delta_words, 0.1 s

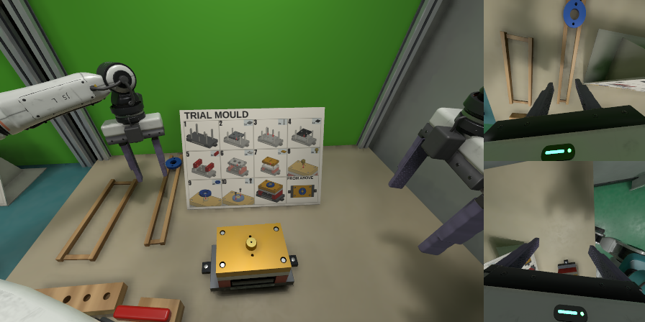R 305 292 213, 0 100 0, -22 0 -98, 128. L -258 391 410, 5 99 -12, 94 0 35, 56. Base. Camera 513, 0 64 77, 100 0 0

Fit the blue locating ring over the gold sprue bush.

R up 1 L left 39 down 13 away 34 tipaway 1 ccw 9 tipleft 1 open 4 B500500500
